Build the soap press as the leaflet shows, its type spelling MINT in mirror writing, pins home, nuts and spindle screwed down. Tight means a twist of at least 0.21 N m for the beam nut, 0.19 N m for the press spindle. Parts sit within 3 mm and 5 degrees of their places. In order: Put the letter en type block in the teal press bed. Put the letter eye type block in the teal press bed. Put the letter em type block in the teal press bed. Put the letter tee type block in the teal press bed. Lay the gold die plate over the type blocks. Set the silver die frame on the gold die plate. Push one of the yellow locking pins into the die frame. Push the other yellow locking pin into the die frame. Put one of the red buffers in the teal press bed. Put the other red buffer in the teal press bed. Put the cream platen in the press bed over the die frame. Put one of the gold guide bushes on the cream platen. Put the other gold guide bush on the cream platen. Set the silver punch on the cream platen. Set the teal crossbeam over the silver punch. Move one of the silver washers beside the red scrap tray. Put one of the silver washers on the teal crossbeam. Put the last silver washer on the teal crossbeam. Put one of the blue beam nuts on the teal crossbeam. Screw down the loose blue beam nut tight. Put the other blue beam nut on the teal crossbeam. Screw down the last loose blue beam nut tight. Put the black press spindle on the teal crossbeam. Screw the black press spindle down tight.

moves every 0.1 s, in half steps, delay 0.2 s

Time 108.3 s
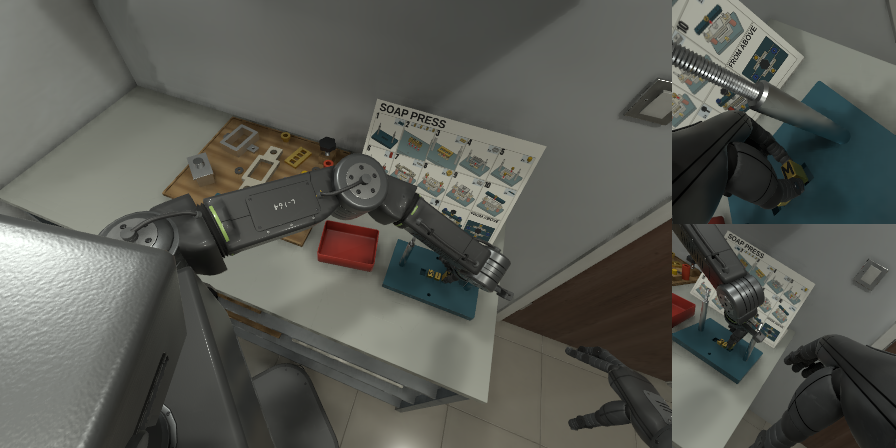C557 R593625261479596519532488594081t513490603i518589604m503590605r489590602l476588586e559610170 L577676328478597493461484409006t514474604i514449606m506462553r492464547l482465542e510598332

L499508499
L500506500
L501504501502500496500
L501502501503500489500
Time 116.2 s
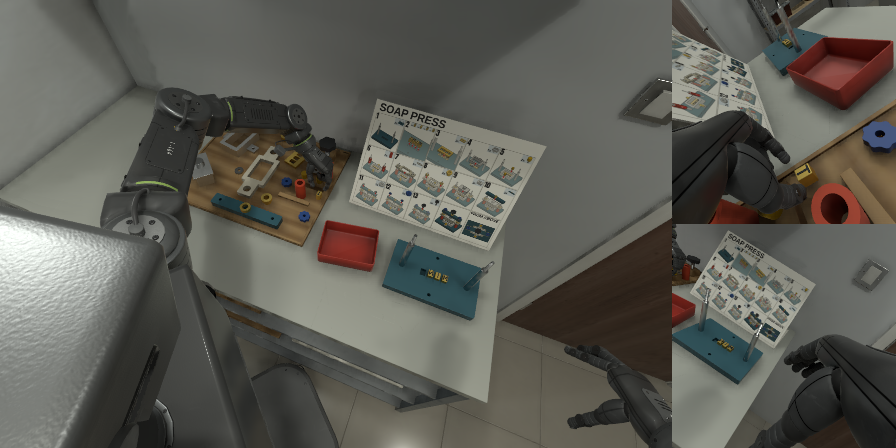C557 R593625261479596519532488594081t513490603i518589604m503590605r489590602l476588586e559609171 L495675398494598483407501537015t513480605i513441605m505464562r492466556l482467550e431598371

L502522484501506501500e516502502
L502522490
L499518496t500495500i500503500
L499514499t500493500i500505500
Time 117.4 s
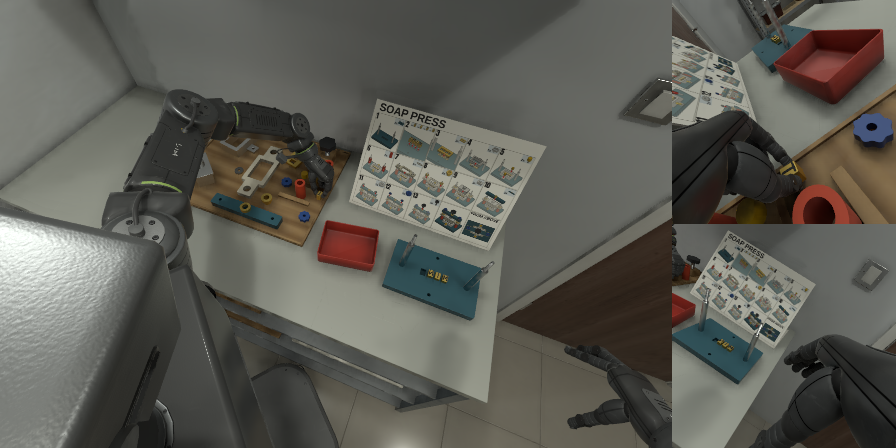C557 R593625261479596519532488594081t513490603i518589604m503590605r489590602l476588586e559609171 L496680396492598484409499541002t513470605i513448606m505464562r492466556l482467550e433599371

Lm500500497l501500498
L500494497m500500497r500500498l501500498
L500478497500498500500t502486495r500500498
L500454494500496500500m500500497r500500498l500500498
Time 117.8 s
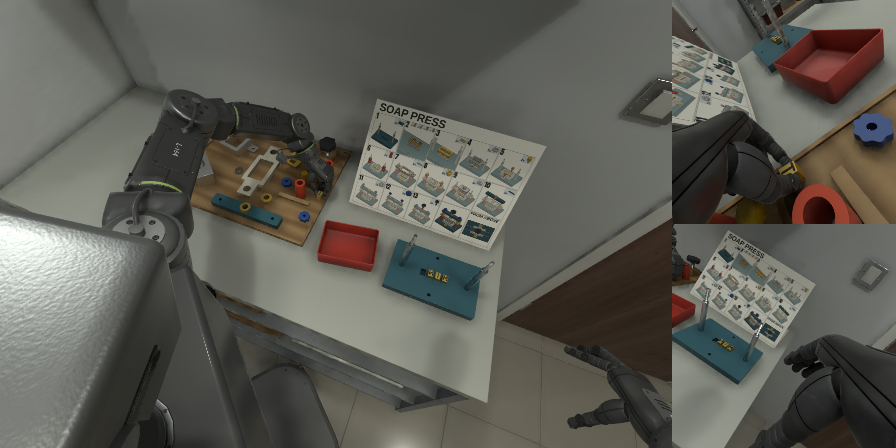C557 R593625261479596519532488594081t513490603i518589604m503590605r489590602l476588586e559609171 L496680396492598484409499541000t512469604i513449605m505464559r492466553l483467548e433599371

L498420486500486500500
L496396473500478500500m500500497r500500498l500500498
L494396448500466500500
L493414423501458499500
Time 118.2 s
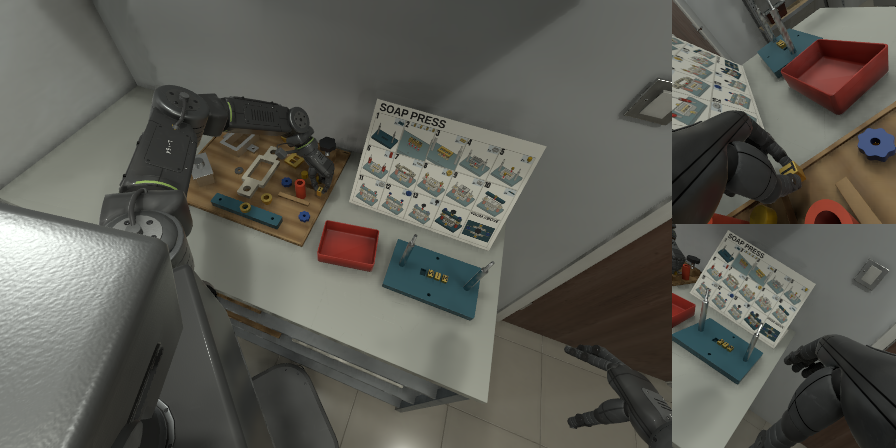C557 R593625261479596519532488594081t513490603i518589604m503590605r489590602l476588586e559609171 L496673395493598484407499537000t513469604i513449605m506463556r492466551l482467546e430597371

L491446406501452499500m500499499r500499498l500499499
L487474402500450497500
L479498412499448499500
L472512427499448499500e432502460
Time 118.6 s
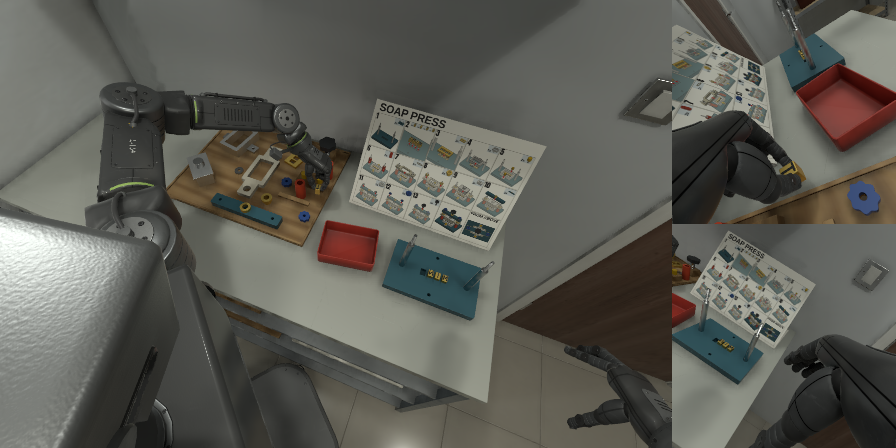C557 R593625261479596519532488594081t513490603i518589604m503590605r489590602l476588586e559609171 L495661384496599484401498516001t513469604i513449605m506463553r492466549l482467544e413593366

L462520445499448499500e437500460
L454524458499448499500m500500499r499499499l500499499e439500459
L447526468499448499500
L444528470499448499500
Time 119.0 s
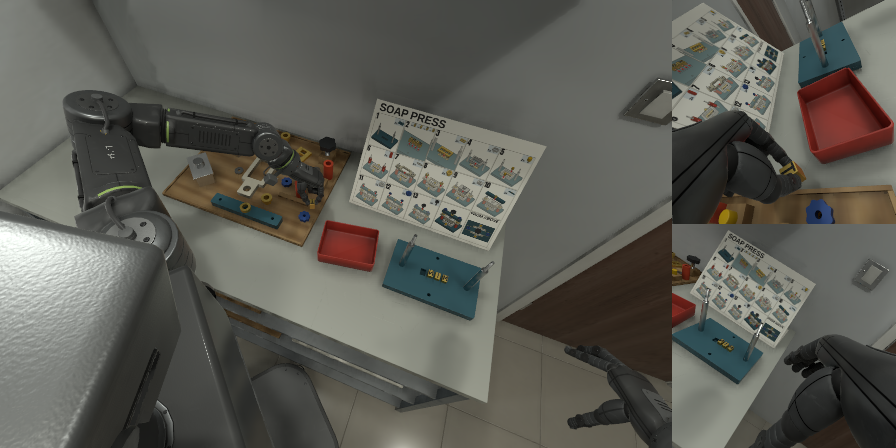C557 R593625261479596519532488594081t513490603i518589604m503590605r489590602l476588586e559610171 L490663373501599484401499488001t513469604i513449605m506462553r492466548l482466544e401593360

L444532473499448499500
L447534473499450499500
L454544478500454500500
L465550481501462499500
